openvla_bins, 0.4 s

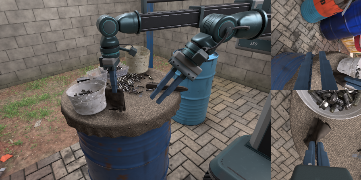R -82 -4 657, 4 86 50, 17 -50 85, 3. L 63 22 480, -60 75 28, -79 -60 -12, 13. Camera 439, -5 -87 -50

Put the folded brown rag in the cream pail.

128 128 128 128 128 128 0 128 129 128 128 129 127 40
